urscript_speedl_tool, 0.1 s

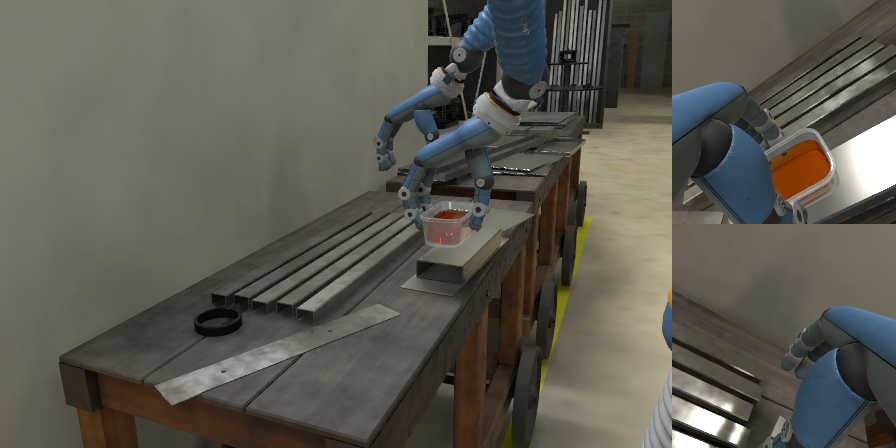R 182 284 1570, -3 100 -3, -86 -1 52, 113, tips 26 5 198, 37 144 200, 7 144 200, -22 144 194. L 223 325 1166, 0 100 0, 88 0 -48, 73, tips 27 -23 198, 37 -121 200, 7 -122 200, -22 -122 193. Camera 1167, -1 27 96, 100 4 0

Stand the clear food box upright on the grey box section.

speedl(in_tool([0.000, 0.000, 0.000, 0.00, 0.00, 0.00]), a=5) # right
rq_move(68) # right
set_thumb([0.000, 0.000, 0.000]) # right
set_index([0.000, 0.000, 0.000]) # right
set_middle([0.000, 0.000, 0.000]) # right
set_ring([0.000, 0.000, 0.000]) # right
speedl(in_tool([0.144, 0.005, 0.009, 0.00, 0.00, 0.00]), a=5) # left
rq_move(159) # left
set_thumb([0.000, 0.000, 0.000]) # left
set_index([0.000, 0.000, 0.000]) # left
set_middle([0.000, 0.000, 0.000]) # left
set_ring([0.000, 0.000, 0.000]) # left
